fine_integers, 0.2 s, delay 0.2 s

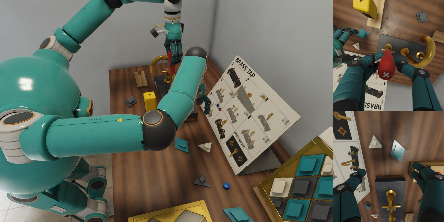R 557 -78 151, 0 0 -100, -100 -1 0, 104, tips 0 -61 146, 12 60 147, -12 60 147. L 519 81 306, -1 0 -100, -19 98 0, 18, tips 0 17 145, 12 -19 147, -12 -16 146. Base. Camera 342 -656 692, 15 74 -65, 98 -21 -2
55714,-7841,15056,22323,-22102,-2,10363,0,-6062,14590,1152,6022,14657,-1152,5999,14687,51871,8116,30570,2948,-31191,-28,1764,0,1724,14487,1151,-1866,14676,-1152,-1634,14592,0,0,0

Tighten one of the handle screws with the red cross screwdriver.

55689,-7832,15070,22327,-22104,-10,10363,0,-6075,14588,1152,5977,14624,-1151,6024,14608,54792,8459,29263,4744,-31071,-80,306,0,-832,13205,1151,433,13762,-1152,240,13798,0,-12,6
